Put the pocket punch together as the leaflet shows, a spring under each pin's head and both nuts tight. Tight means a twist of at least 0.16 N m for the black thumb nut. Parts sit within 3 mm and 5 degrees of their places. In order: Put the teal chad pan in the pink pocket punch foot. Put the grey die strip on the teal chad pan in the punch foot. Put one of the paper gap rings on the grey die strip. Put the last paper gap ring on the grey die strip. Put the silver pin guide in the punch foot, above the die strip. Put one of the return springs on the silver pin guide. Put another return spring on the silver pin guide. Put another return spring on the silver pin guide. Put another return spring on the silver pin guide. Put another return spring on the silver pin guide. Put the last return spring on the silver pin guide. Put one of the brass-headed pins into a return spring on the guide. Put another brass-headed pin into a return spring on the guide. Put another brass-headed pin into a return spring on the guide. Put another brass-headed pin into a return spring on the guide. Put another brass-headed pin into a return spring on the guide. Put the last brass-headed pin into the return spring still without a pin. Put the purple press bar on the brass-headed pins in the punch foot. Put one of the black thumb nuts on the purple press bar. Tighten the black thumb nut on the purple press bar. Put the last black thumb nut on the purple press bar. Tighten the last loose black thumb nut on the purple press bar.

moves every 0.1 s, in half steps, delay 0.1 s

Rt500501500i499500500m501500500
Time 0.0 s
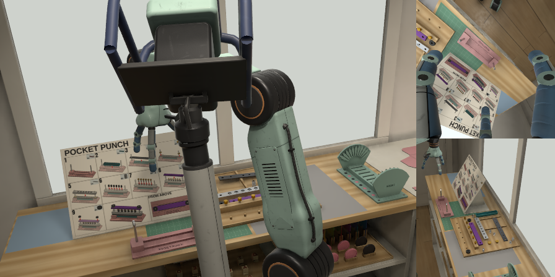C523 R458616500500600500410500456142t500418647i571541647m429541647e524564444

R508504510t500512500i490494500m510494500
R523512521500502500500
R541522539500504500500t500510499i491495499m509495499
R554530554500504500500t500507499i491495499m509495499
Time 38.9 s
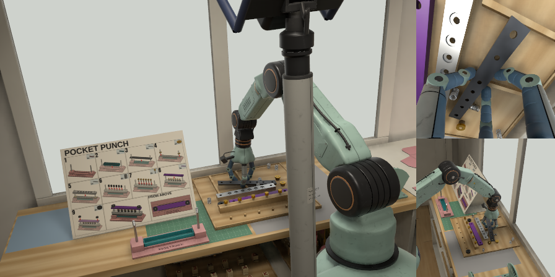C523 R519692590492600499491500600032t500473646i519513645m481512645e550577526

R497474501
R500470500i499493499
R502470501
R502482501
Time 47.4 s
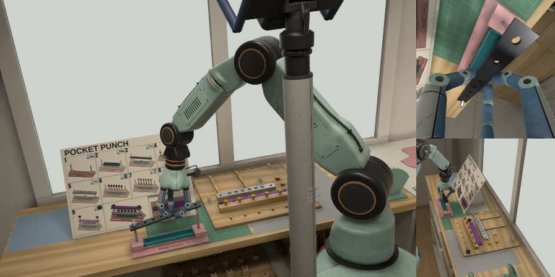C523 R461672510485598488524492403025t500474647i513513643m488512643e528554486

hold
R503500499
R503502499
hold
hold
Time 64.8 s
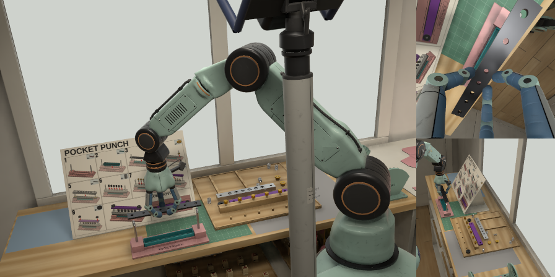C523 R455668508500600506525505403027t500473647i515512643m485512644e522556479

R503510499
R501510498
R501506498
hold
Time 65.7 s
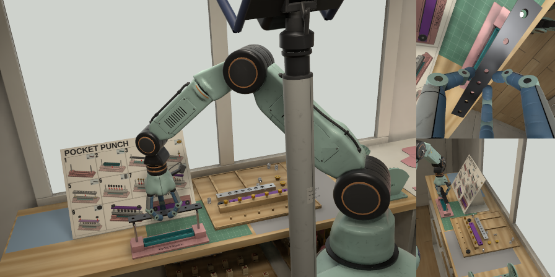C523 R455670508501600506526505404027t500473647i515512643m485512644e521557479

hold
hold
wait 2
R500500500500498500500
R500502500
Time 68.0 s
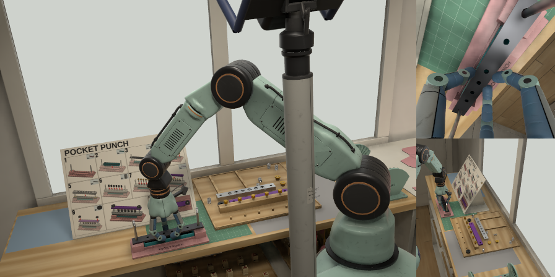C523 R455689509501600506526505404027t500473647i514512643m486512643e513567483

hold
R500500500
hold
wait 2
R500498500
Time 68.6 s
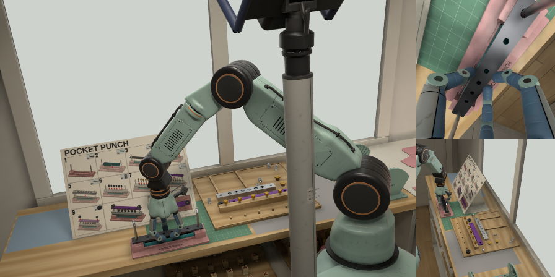C523 R455689509501600506526505403027t500473647i514512643m487512643e513567483

hold
R500500500
hold
Rt500510497m502495499
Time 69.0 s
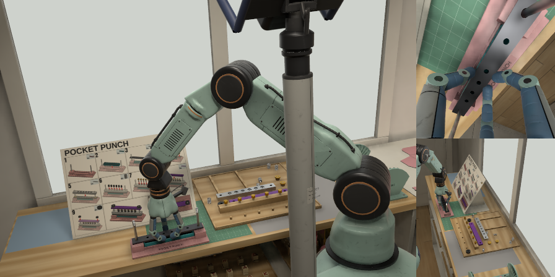C523 R455689509501600506526505404027t500473647i514512643m487512643e513567483

R500502500t500505498i499498499m501498499
R502504501t500499500i501500500m499500500
Rt500498500i502501500m498501500
Rt500496500i504502501m496502501
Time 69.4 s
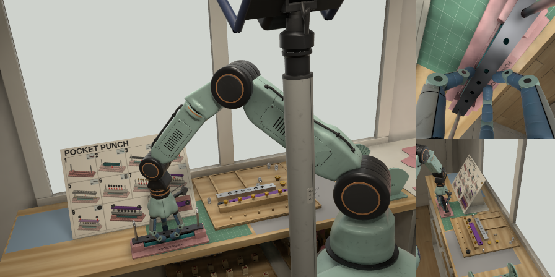C523 R455690509501600506526505404028t500472647i515512643m487512643e513567483

Rt500495500i509504502m490505503
Rt500497500i513504503m485505504
Ri511503503m482505505
Rm485504504
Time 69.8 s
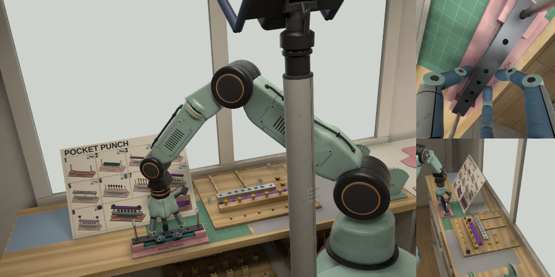C523 R455689509501600506526505404040t500467647i522516645m482514644e513567483

Ri502500501m496501501
R503498499m502499499
R503484499m503499499
R500464500
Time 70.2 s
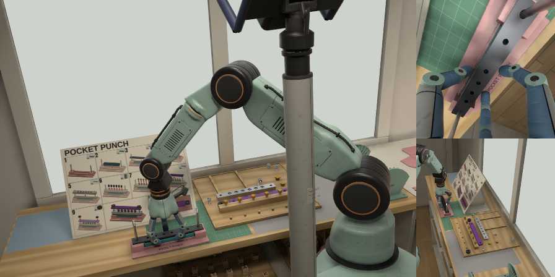C523 R455690509501600506526505404052t500467647i528517647m469517647e513567483

R502440505
R511422511
R511434511
R507472505
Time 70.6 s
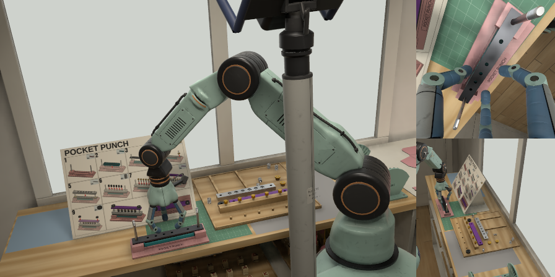C523 R456678510501600506526505404050t500467647i528516647m471517646e519560481

hold
hold
hold
hold
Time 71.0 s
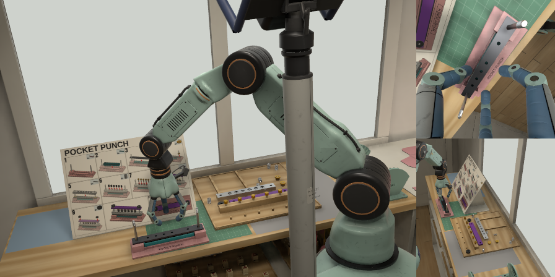C523 R457674510501600506526505404050t500467647i528516647m471517646e520558481

hold
hold
hold
R526472521t500506500i495497500m506497500
R553446545m509495500
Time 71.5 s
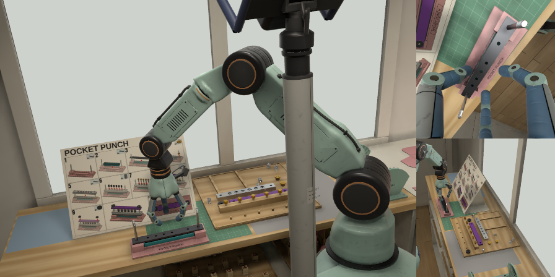C523 R458673511501600506526505404050t500467647i528516647m471517646e520558481

R569454558t500506500i495497500m504498500
R576480563t500505500i495497500m504497500
R575498565t500508498i491495497m508495497
R576508568t500503500i498499500m502499500
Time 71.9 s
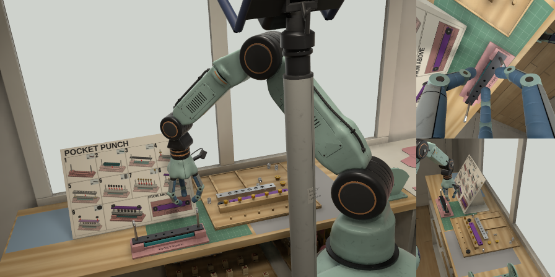C523 R473666524501600506526505404034t500475647i522513647m478513646e531551484

R579514567
R578516564501502498500
R579518565501510498500t500499500
R576518563500518500500
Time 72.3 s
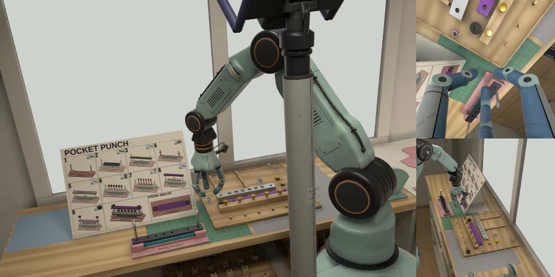C523 R491669538501600505524505403030t500477647i520512647m480512646e539550490

R578516564499526502500
R576514561499532502500
R577514560500534500500
R578512558500536500500
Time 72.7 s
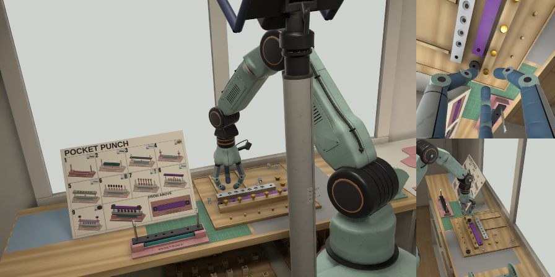C523 R508672552501600504503504400031t500476647i520512647m480512646e545550498

R579512556500536500500
R579514554500534500500
R581514557497534501500
R581514557497536501500
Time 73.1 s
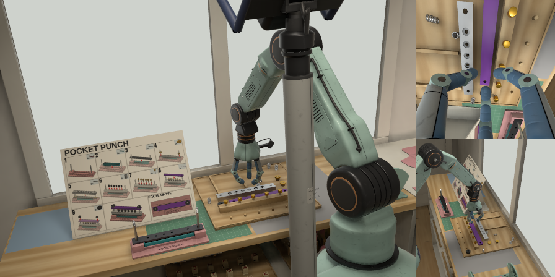C523 R526675564501600503476503403031t500476647i520512647m480512646e552552505

R577516555500536500500
R576516557500534500500
R575516554500534500500
R574518552498534499500
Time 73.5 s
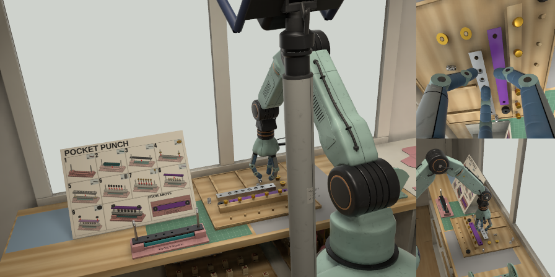C523 R543679576500600501451501413031t500476647i520512647m480512646e560557513

R562522543498528499500
R547526532500524500500
R530528521501518498500
R517528511501514498500
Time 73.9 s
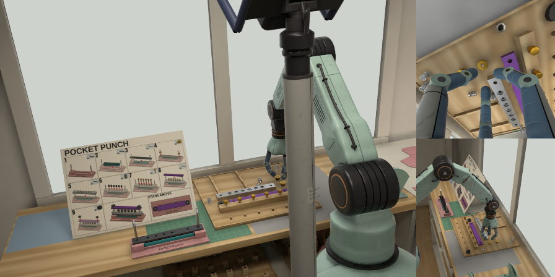C523 R556684585500600499434499425031t500476647i520512647m480512646e566562520

R507516505
hold
hold
R498500499500500500500
R498504499
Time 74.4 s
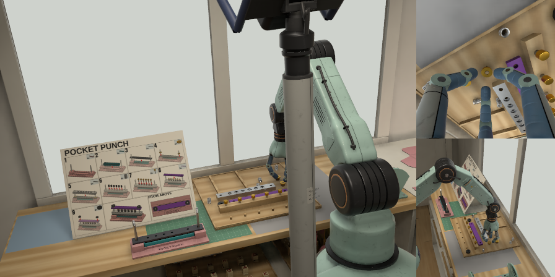C523 R557687586501600500431500428031t500476647i520512647m480512646e567565523

R500518496
R500530494502500501500
R500530496
R500520500
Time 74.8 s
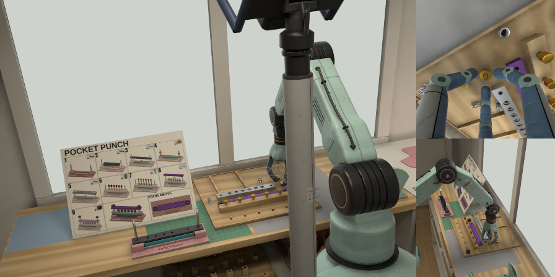C523 R557690585500600500431500428031t500476647i520512647m480512646e567566524

R499508502
R500502500
hold
hold
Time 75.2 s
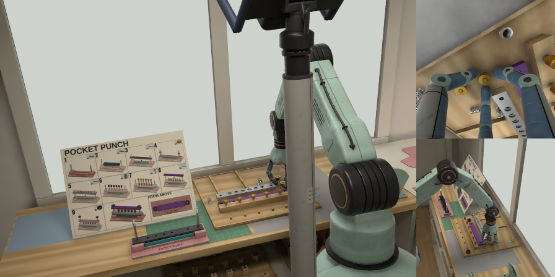C523 R557693585500600500431500428031t500476647i520512647m480512646e566568525

Rt500505500i495497500m504498500
hold
Rt500505500i495497500m504498500
Rt500505500i495497500m504497500
Rt500505500i495497500m504497500
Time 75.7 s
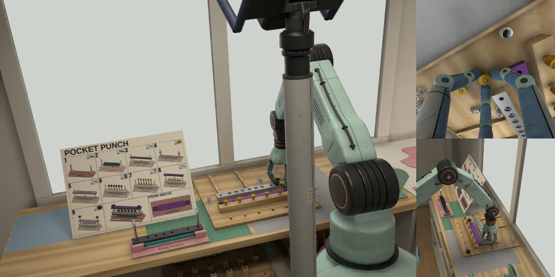C523 R557693585500600500431500428022t500481647i516509647m483510646e566568525

Rt500500499i499499499m504497500
Rt500503499i496498498m502499499
Rt500506497i492495496m506497497
hold
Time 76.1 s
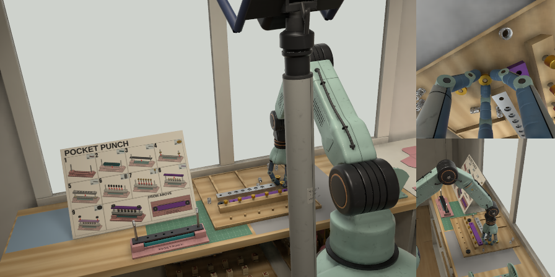C523 R557693585500600500431500428018t500482647i515509647m485508647e566568525

hold
Rt500506498
Rm505496497
hold
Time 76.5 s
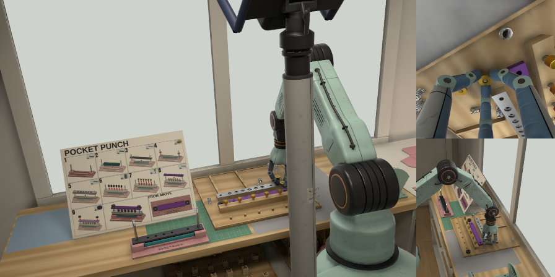C523 R557693585500600500431500428017t500483647i514508647m486509647e566568525

hold
hold
hold
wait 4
R494480498
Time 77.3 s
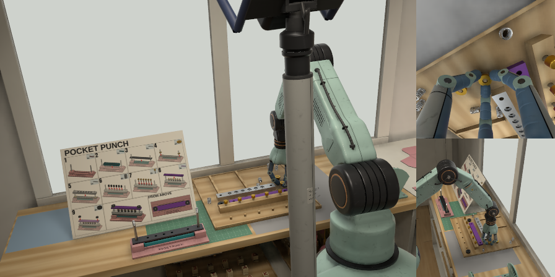C523 R557693585500600500431500428017t500483647i514508647m486508646e566568525

R484460491
R457458474
R435468454
R421476446498502499500
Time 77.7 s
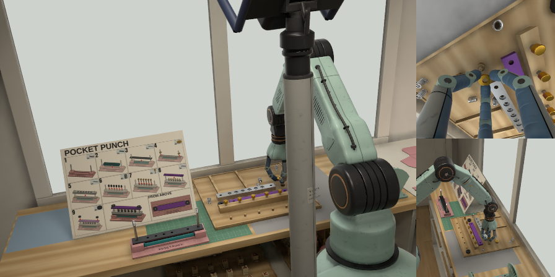C523 R553687582500600501431501428017t500483647i514508647m485508646e565563521

R414482441
R412484440
R412482440499500502500t500507497m506496497
R412480440t500508496i493495496m507496496
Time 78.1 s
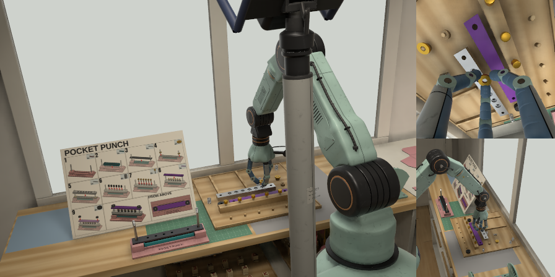C523 R534682570501600500430501429017t500483647i514508647m485508646e556558513

R409480441i492494496m508495496
R408482441
R409484441499502502500t500506497i493495496m507495496
R411482444t500506498i494496497m506496497
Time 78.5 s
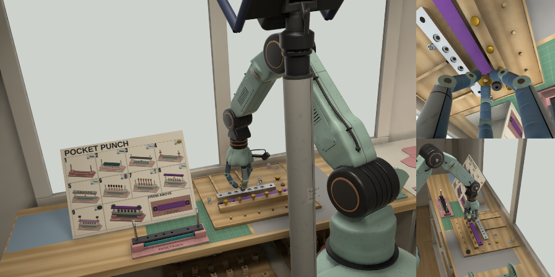C523 R514678557500600501430501429016t500484647i514508647m485508646e547554504

R414482446i493495496m507495497
R412484445t500507497i492495496
R412486445t500508496m508495496
R412486445498502499500m507495496
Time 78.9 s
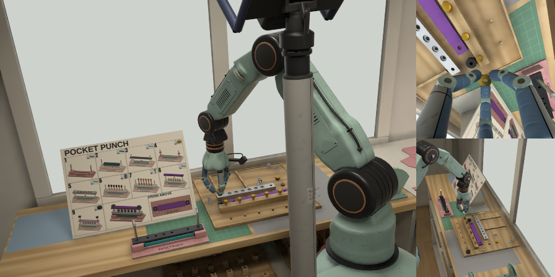C523 R494674545500600501429501429016t500484647i514507647m485508646e539554497

R413482443t500506498i493496497
R413482443t500506497
R411482442499500502500t500505498i494496497m506496497
R411482444t500506497
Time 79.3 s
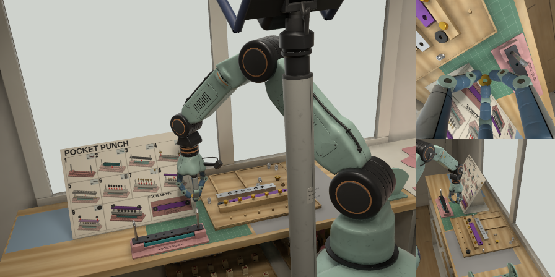C523 R475670532501600500429501430016t500484647i513508647m485508646e531555491

R411482444
R412484445
R411484442499502502500
R416484442
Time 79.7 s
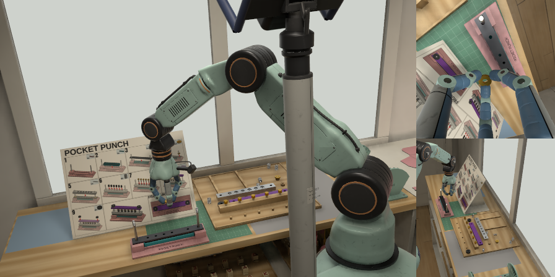C523 R455666520501600500428501430016t500484647i514508647m485508646e521560486

R419486443
R431496452
R442508461i493496496m507495496
R462518476t500507497i492495496m508495496
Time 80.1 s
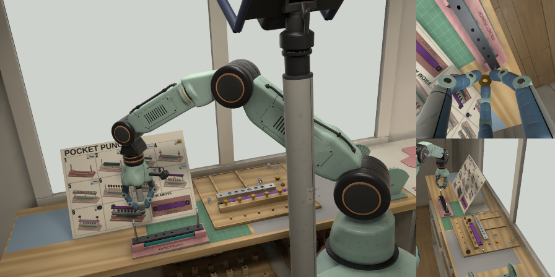C523 R437664508500600500428501431016t500484647i514508647m485508646e512567480

R479524487t500505498i494496497m506496497
R491516494
hold
Rt500506498i495497498
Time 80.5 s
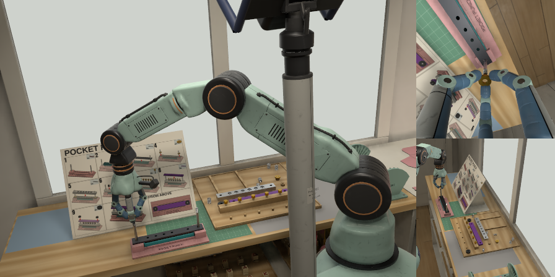C523 R431668504500600500428500431016t500484647i513508647m485508646e508572479

hold
R500502500i493496497m506497498
R503506499
R505512498501500498500
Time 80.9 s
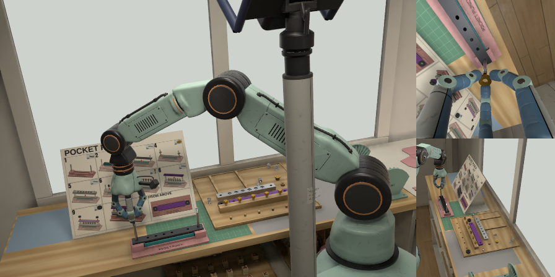C523 R431668504500600500428500431017t500484647i514508647m485509646e508572479

R503514499
R500514500
R500510500
R500508500
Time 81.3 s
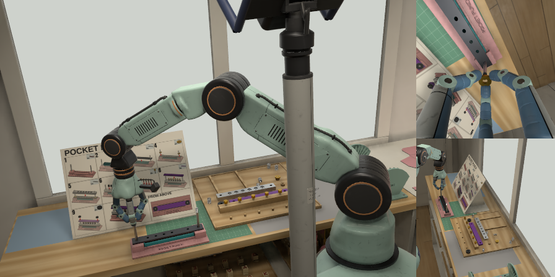C523 R432671504501600500428501431017t500484647i513508647m485509647e507573479

R500506500
R500506500
hold
hold
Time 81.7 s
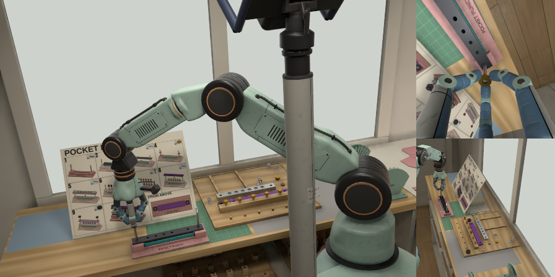C523 R432672504501600500428501431016t500484647i513508647m485509647e507573479

hold
R500512500
R500532500
R500548500
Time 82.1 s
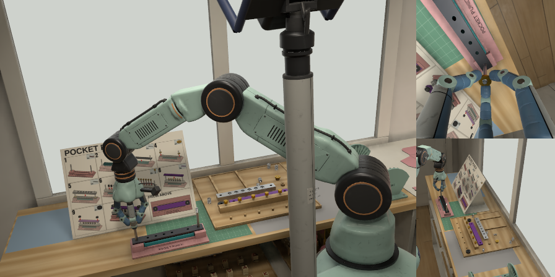C523 R432674504501600500428501431016t500484647i513508647m485509647e506574479

R497550501
R498544499
R500532500
R500522500
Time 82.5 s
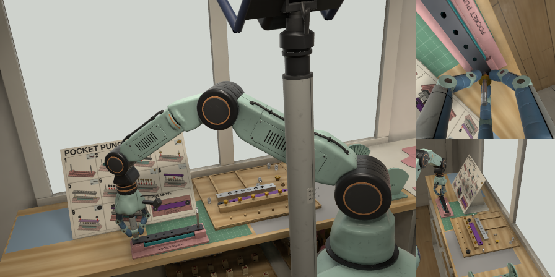C523 R432684504501600500428501431016t500484647i513508647m485509647e504579480

R500516500
R500510500
hold
Rt500506497i492496496m507496496
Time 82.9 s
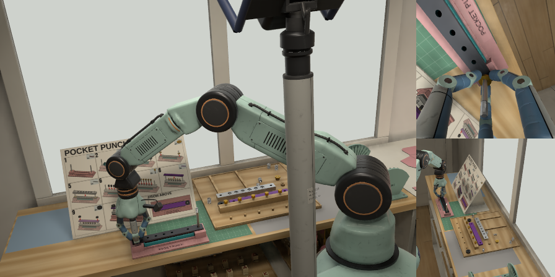C523 R432687504501600500428501431016t500484647i513508647m485509647e503580481

Rt500507497i492495496m508495496
Ri491495495
R500500500
Rt500507497
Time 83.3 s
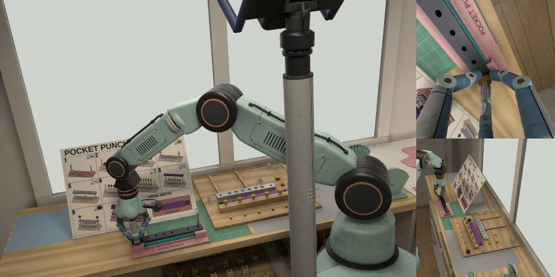C523 R432687504501600501428501431016t500484647i513507647m485509646e503580481

hold
hold
Rt500504498i495497497m505497497
R500502500t500501500i499499500m501499500
R500504500t500498500i501501500m499501500
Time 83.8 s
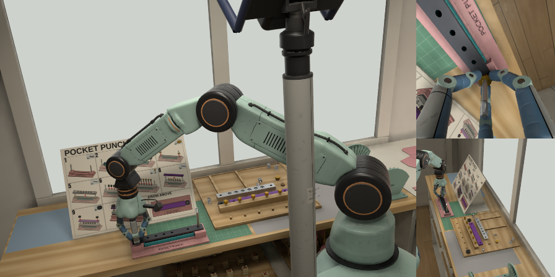C523 R432687504501600500428501431017t500484647i514508647m485509646e503580481

Rt500496500i503502500m497502500
Rt500496500i503502500m496502500
hold
Rt500497501i501501500
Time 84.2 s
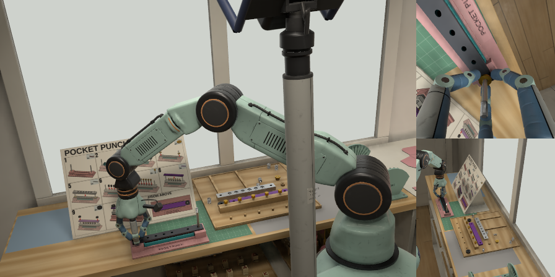C523 R432687504501600500428501431022t500481646i517509647m483510646e503580481

Rt500496501m497502501
hold
R499502502t500496501m497502501
R501494503m501500500
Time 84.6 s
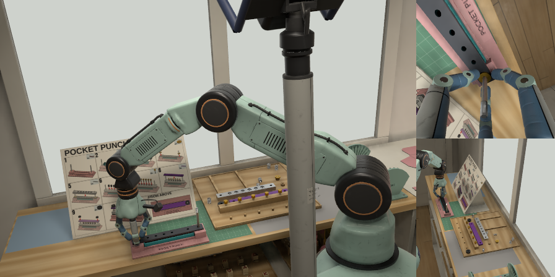C523 R432687504501600500428501431026t500480646i517510647m480512647e503580481

R505474504m502499500
R518458514t500499500i501500500
R546464536t500501500
R568478556t500502500
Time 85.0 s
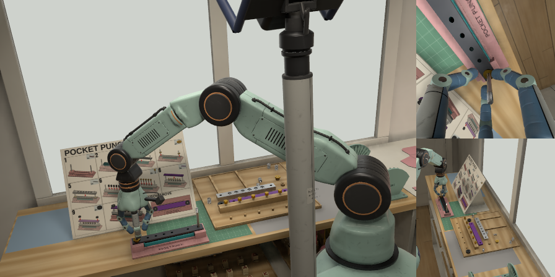C523 R435681506500600500428501431027t500477647i517510647m482511647e505577481

R581488566
R584496569
R584502569
R583502571501498498500
